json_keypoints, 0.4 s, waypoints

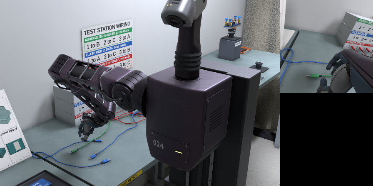R -81 -570 920, 38 -18 -91, -44 -90 0, 13, tips 14 21 90, 15 58 92, 6 37 62, -8 34 56, -18 33 50. Base. Camera 782 433 1642, -73 -58 -37, -63 78 1
{"arm": {"points": [-126.9, -548.3, 1028.8, -74.0, -555.3, 920.0, -88.7, -585.2, 919.9], "thumb": [14.2, 21.3, 90.4], "index": [14.5, 57.9, 91.9], "middle": [5.6, 36.6, 62.2], "ring": [-8.2, 33.7, 55.5], "little": [-17.9, 33.1, 49.7]}, "base": [0.0, 0.0, 0.000]}

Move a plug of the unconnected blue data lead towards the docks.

{"arm": {"points": [-140.3, -546.5, 1032.3, -95.0, -554.1, 920.4, -111.1, -581.3, 920.1], "thumb": [14.2, 22.3, 90.4], "index": [14.5, 56.8, 91.9], "middle": [5.7, 36.6, 62.3], "ring": [-8.3, 33.8, 54.9], "little": [-17.8, 33.2, 49.6]}, "base": [0.2, 0.1, 0.000]}
